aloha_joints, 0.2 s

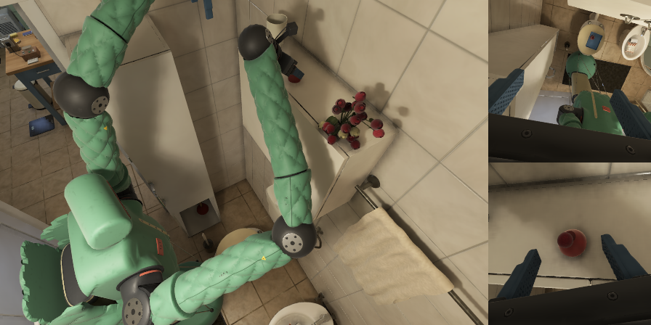R joints 118 12 -63 77 -107 101 50, 793 100 1470, 69 15 -71, 22 -98 0, 78. L joints 169 -10 146 60 16 115 155, 615 347 1606, 0 0 -100, 0 -100 0, 110. Torso joints 945. Camera 352 -458 1990, 23 50 -83, 88 -47 -4
[2.953, -0.178, 2.550, 1.051, 0.282, 2.007, 2.697, 1.00, 2.065, 0.206, -1.099, 1.349, -1.872, 1.758, 0.881, 0.71, 0.945]

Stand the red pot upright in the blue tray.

[2.953, -0.177, 2.550, 1.051, 0.282, 2.007, 2.697, 1.00, 2.036, 0.210, -1.114, 1.363, -1.890, 1.733, 0.885, 0.71, 0.945]
